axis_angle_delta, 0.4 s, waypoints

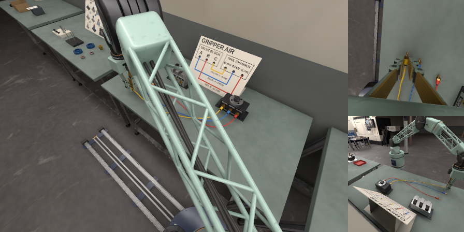R 394 955 51, 0 0 -100, 100 3 1, 14. Base. Camera 35 257 730, 44 37 -82, 65 -76 0

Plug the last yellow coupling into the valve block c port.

position: 5.3 -6.0 1.5; rotation: 0.01 0.01 -1.00 24.0; gripper: 0.0
base: 0.0 0.0 0.0
